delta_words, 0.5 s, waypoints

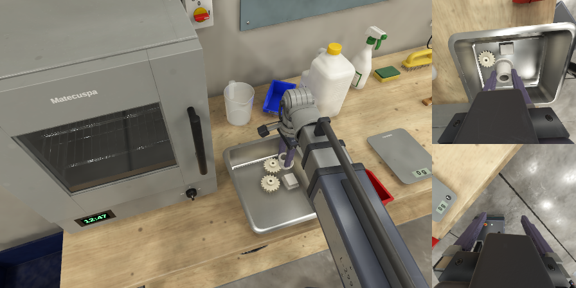R 891 702 410, 0 100 0, 84 0 -55, 80. L 173 702 495, 0 100 0, 29 0 -96, 32. Camera 856, -4 78 62, 100 6 0

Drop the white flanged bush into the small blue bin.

R right 0 L right 15 away 198 tipaway 4 cw 12 tipleft 1 close 32
